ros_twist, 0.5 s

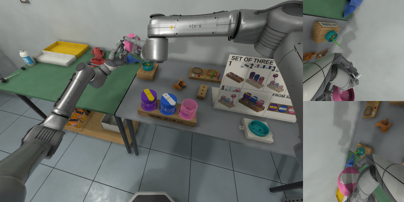R 755 84 318, 65 76 2, 50 -40 -77, 98, tips 9 -7 134, 25 104 137, 7 110 135, -11 43 72. L 801 150 300, 28 -45 85, -67 54 51, 3, tips 17 -42 134, 27 -61 136, 7 -61 136, -11 -46 61. Base. Camera 136 1 607, 66 0 -75, 0 -100 0

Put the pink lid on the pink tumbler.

right_twist: {linear: {x: 0.000, y: 0.001, z: 0.000}, angular: {x: 0.00, y: 0.00, z: 0.00}}
right_gripper: {position: 0.088}
right_thumb: {thumb_x: 0.002, thumb_y: 0.017, thumb_z: 0.000}
right_index: {index_x: 0.000, index_y: -0.009, index_z: -0.002}
right_middle: {middle_x: 0.000, middle_y: -0.017, middle_z: 0.000}
right_ring: {ring_x: 0.000, ring_y: 0.000, ring_z: 0.000}
left_twist: {linear: {x: 0.000, y: 0.000, z: 0.000}, angular: {x: 0.00, y: 0.00, z: 0.00}}
left_gripper: {position: 0.000}
left_thumb: {thumb_x: 0.000, thumb_y: 0.000, thumb_z: 0.000}
left_index: {index_x: 0.000, index_y: 0.000, index_z: 0.000}
left_middle: {middle_x: 0.000, middle_y: 0.000, middle_z: 0.000}
left_ring: {ring_x: 0.000, ring_y: 0.000, ring_z: 0.000}
cmd_vel: {linear: {x: 0.000, y: 0.000}, angular: {z: 0.000}}
